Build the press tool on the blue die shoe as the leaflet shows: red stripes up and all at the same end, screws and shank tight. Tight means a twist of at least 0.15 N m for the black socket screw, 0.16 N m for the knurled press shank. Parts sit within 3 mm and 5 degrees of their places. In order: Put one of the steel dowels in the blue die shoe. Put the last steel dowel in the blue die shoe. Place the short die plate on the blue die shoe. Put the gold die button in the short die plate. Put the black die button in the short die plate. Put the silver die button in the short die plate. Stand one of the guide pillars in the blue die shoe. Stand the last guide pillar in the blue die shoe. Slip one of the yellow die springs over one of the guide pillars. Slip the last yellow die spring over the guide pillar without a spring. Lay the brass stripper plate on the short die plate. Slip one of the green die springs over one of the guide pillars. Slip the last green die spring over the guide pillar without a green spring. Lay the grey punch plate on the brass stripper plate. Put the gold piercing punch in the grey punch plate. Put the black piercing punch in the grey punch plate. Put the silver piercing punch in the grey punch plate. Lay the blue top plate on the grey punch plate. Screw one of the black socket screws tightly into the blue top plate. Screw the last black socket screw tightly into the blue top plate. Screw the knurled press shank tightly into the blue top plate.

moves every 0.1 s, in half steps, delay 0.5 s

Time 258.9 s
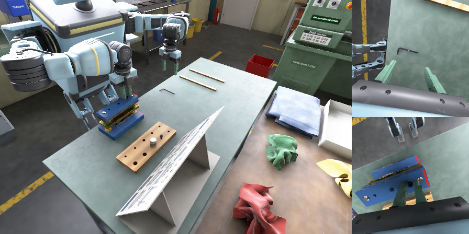C542 R447631428499600501559500581019e397568370 L495629490500600500582500443070e510582565

R500500500500432500500
hold
R500500500500496500500
hold
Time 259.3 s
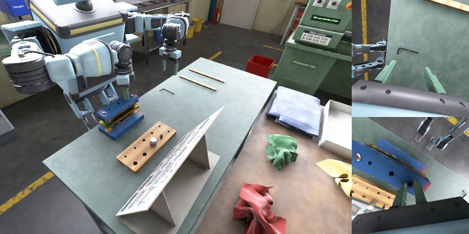C542 R447631428499600500475500597019e398570370 L495629490500600500582500443070e510582565

hold
R500500500500550500481e500490502
R500500500500598500500
R500500500500616500500
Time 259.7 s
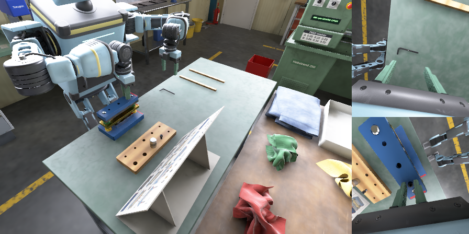C542 R447631428499600499438500579019e398571369 L495629490500600500582500443070e510582565

R500500502500618500500e500490502
R500500502500618500500
R500500500500618500500
R500500500500616500500e496488500
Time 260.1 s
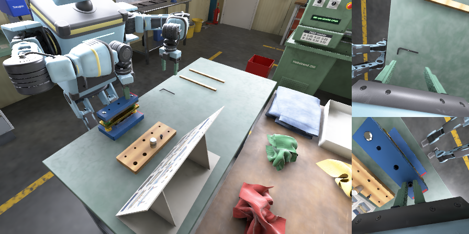C542 R447631428499600500459500591012e398570370 L495629490500600500582500443070e510582565

R500500500500616500500
R500500500500616500500
R500500500500618500500e500490502
R500500500500618500500
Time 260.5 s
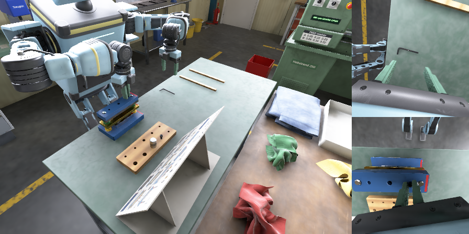C542 R447631428499600500545500589011e398568370 L495629490500600500582500443070e510582565

R500500500500616500500e498484502
R502500500500618500500
R502500500500618500500
R502500500500616500500e500482504
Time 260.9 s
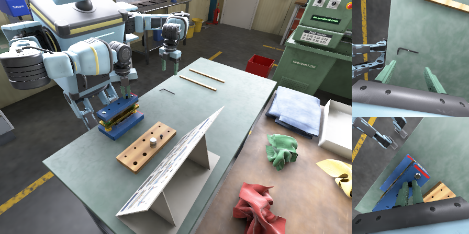C542 R447631428500600501597500523011e397567370 L495629490500600500582500443070e510582565

R502500500500616500500
R500500500500618500500
R500500500500618498500
R502500500500616500500e502482506
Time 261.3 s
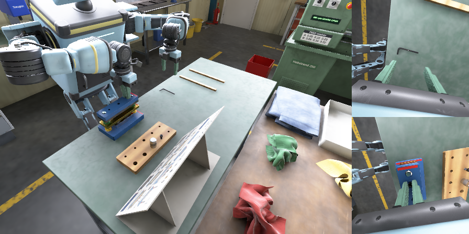C542 R447631429500600501579500439011e397563370 L495629490500600500582500443070e510582565

R502500500500618500500
R500500500500618500500
R500500500500616500500
R500500500500616500500e503480510
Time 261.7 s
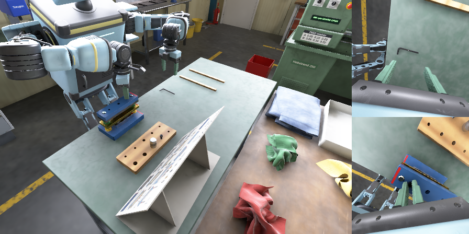C542 R447631429501600500504500400011e397560371 L495629490500600500582500443070e510582565

R500500500500618500500
R500500500500616500500
R500500500500608500500e503482510
R500500500500568500500
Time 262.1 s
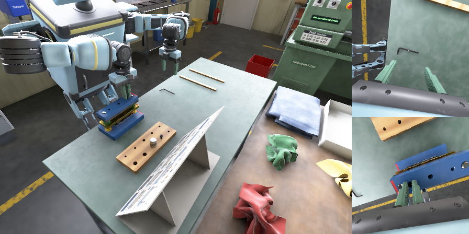C542 R448631429501600500425500434011e397557372 L495629490500600500582500443070e510582565

R500500500500524500500
hold
hold
R500500500500452500514
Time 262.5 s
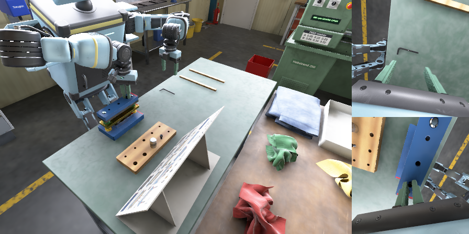C542 R448631428500600499401500514011e398554374 L495629490500600500582500443070e510582565

R500500500500402500508
R500500500500384500500
R502500500500384500500e498512494
R502500500498382500500
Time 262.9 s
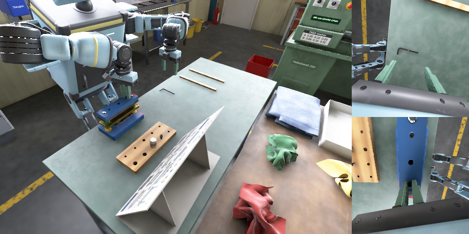C542 R448631428500600499406500534011e398552375 L495629490500600500582500443070e510582565

R500500500498382500500
R498502500500384500500
R500500500500384500500e498516494
R500500500500384500500
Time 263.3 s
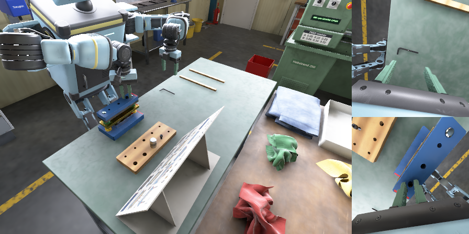C542 R448631428501600499406500467019e398555373 L495629490500600500582500443070e510582565

R500498500500382500500e498512496
R500498500500384500500
R500500500500384500500
R500500500500382500500e498512496
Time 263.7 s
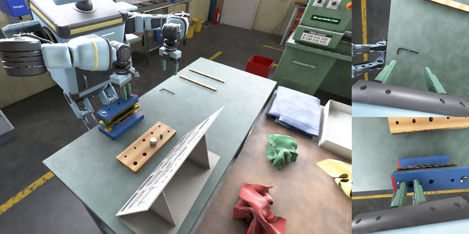C542 R448631429501600500465500406019e397559372 L495629490500600500582500443070e510582565

R500500500500384500500
R500500502500384500500
R500502500500382500500e502514498
R500500500500382500500
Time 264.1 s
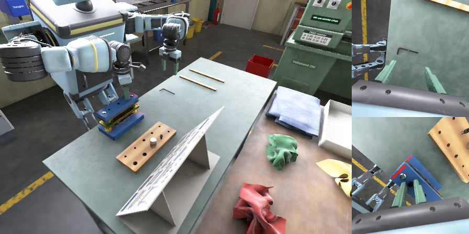C542 R447631429501600501550500414019e397562371 L495629490500600500582500443070e510582565

R500500500500384500500
R500500500500384500500e502506500
R500500500500382500500
R500500500500382500500
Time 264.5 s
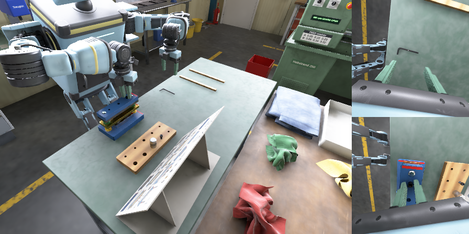C542 R447631429500600501599500484019e397565370 L495629490500600500582500443070e510582565

R498500500498384500500
R500500500498384500500e504504502
R500500500500384500500
R500500500500382500500
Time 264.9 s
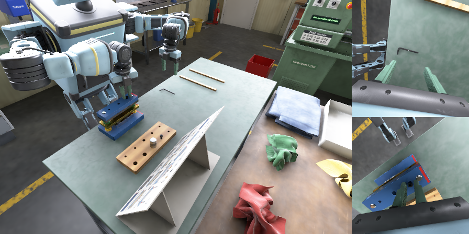C542 R447631428499600501568500574019e397567370 L495629490500600500582500443070e510582565

R500502498500390500500
R500500500500432500500e502496502
R500500500500476500500
hold
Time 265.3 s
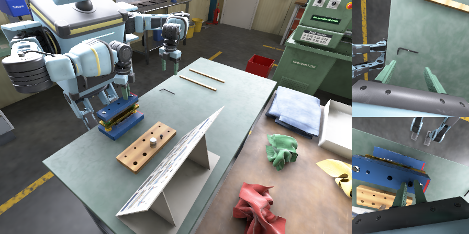C542 R447631428499600500497500600019e398569370 L495629490500600500582500443070e510582565

hold
R500500500500550500481
R500500500500598500500
R500500500500616500500
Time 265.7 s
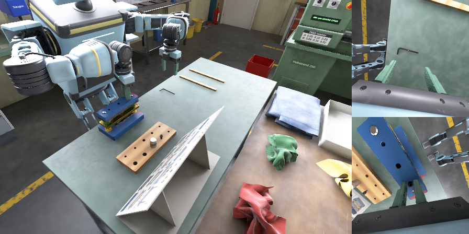C542 R447631428499600499439500579019e398571370 L495629490500600500582500443070e510582565

R500500500500618500500e500490502
R500500500500618500500
R502500500500616500500
R502500500500616500500e500488502
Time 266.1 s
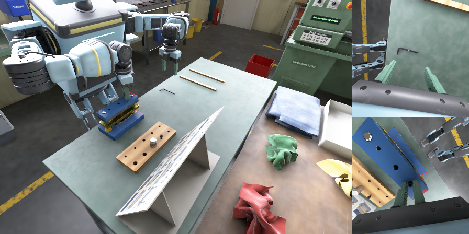C542 R447631428499600500460500592012e398570370 L495629490500600500582500443070e510582565

R502500500500616500500
R502500500500618500500
R502500500500618500500e498486502
R502500500500616500500
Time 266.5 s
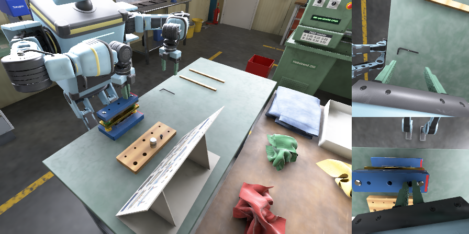C542 R447631428499600500545500589011e398569370 L495629490500600500582500443070e510582565

R502500500500616498500
R502500500500618498500e498484502
R502500500500616500500
R502500500500616500500
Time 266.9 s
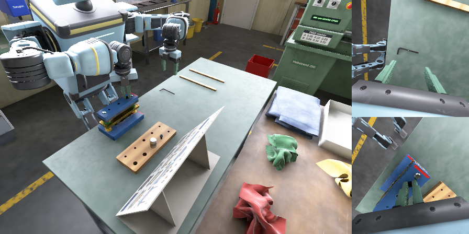C542 R447631428499600501598501522011e397567370 L495629490500600500582500443070e510582565

R500500500500618500500
R500500500500618500500e500484504
R500500500500616500500
R500500500500616500500
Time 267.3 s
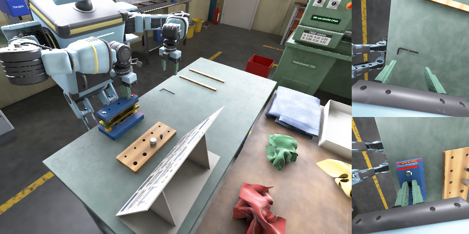C542 R447631429501600501579500439011e397564370 L495629490500600500582501443070e510582565

R500500500500618500500e503482508
R500500500500618500500
R500500500500612500500
R500498500500586500500
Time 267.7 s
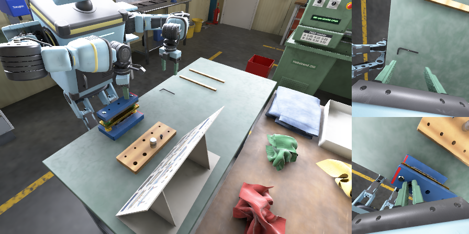C542 R447631429501600500493500400011e397560371 L495629490500600500582500443070e510582565

R500498500500556500500e502488506
R500500500500542500500
R500500500500538500500
R500500500500538500500
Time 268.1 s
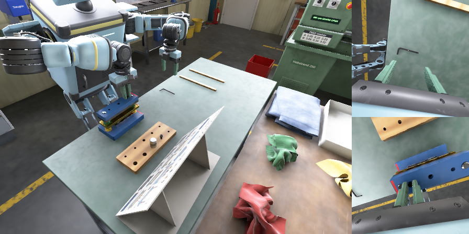C542 R448631429501600499426500433012e397557372 L495629490500600500582501443070e510582565

R500500500500544500500
R500500500500570500500e501482508
R500500500500592500500
R500500500500480500500
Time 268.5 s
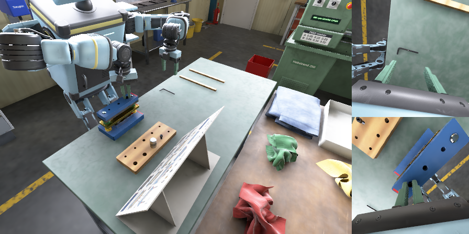C542 R448631428501600499404500471011e398555373 L495629490500600500582500443070e510582565

R500500500
hold
hold
hold
